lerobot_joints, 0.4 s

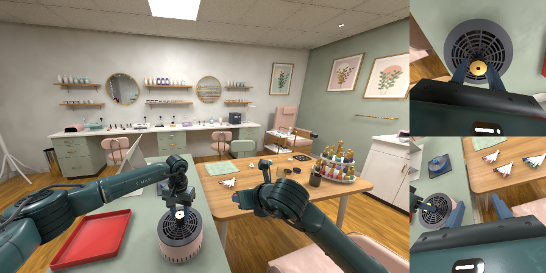R joints 44 32 -36 128 -153 96 41, 508 -142 227, 76 14 -63, 18 -98 0, 60. L joints 84 21 -84 76 -97 92 -143, 535 85 126, 0 -1 -100, 30 95 0, 42. Torso joints 380. Base. Head -1 16. Camera 123 -1 555, 96 -1 -28, -2 -100 0
{"right_j1.pos": 43.6, "right_j2.pos": 31.9, "right_j3.pos": -35.7, "right_j4.pos": 127.6, "right_j5.pos": -153.1, "right_j6.pos": 95.5, "right_j7.pos": 41.2, "right_grip.pos": 55, "left_j1.pos": 83.7, "left_j2.pos": 20.7, "left_j3.pos": -83.9, "left_j4.pos": 76.0, "left_j5.pos": -96.6, "left_j6.pos": 92.0, "left_j7.pos": -142.8, "left_grip.pos": 38, "t1.pos": 380.1, "forward.pos": 0.0, "left.pos": 0.0, "turn_left.pos": 0.0, "pan.pos": -0.9, "tilt.pos": 16.4}

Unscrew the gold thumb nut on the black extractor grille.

{"right_j1.pos": 43.5, "right_j2.pos": 31.9, "right_j3.pos": -35.6, "right_j4.pos": 127.6, "right_j5.pos": -153.1, "right_j6.pos": 95.5, "right_j7.pos": 41.2, "right_grip.pos": 55, "left_j1.pos": 83.7, "left_j2.pos": 20.7, "left_j3.pos": -84.0, "left_j4.pos": 76.0, "left_j5.pos": -96.6, "left_j6.pos": 92.0, "left_j7.pos": -143.9, "left_grip.pos": 2, "t1.pos": 380.1, "forward.pos": -0.1, "left.pos": 0.0, "turn_left.pos": 0.0, "pan.pos": -0.9, "tilt.pos": 16.4}
